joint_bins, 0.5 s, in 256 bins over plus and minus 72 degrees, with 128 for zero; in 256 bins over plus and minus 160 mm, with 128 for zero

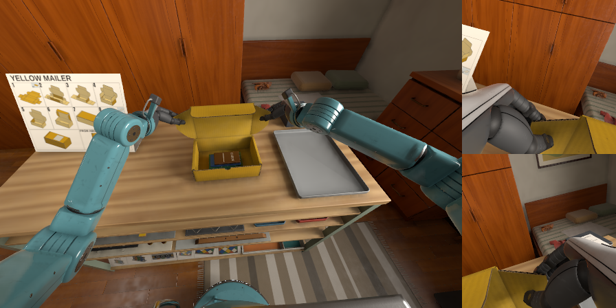R joints 68 47 -63 105 32 -53 114, 636 -159 989, 39 68 -62, 85 -53 -4, 10, tips 15 34 124, 21 57 125, 4 60 125. L joints 42 21 -23 108 19 -72 85, 628 138 992, 42 -67 -61, -83 -56 5, 6, tips 15 -36 124, 22 -54 126, 4 -61 126. Torso joints 277. Base. Head -4 48. Camera 158 -6 1330, 67 -5 -74, -7 -100 0

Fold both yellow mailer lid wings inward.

124 109 124 141 92 75 163 3 128 133 127 128 125 127 128 129 128 126 112 110 137 76 100 161 0 130 110 120 126 141 121 128 136 125 128 128 128 128 128 128
